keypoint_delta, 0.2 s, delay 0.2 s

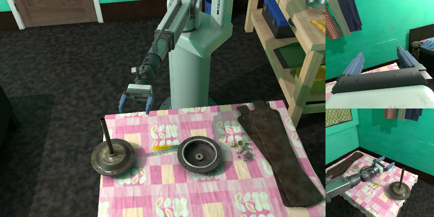R -160 937 863, -16 -7 -98, -99 1 16, 94. Camera 1252, -4 74 68, 100 5 0

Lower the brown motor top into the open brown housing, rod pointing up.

R422507520527504510524500486
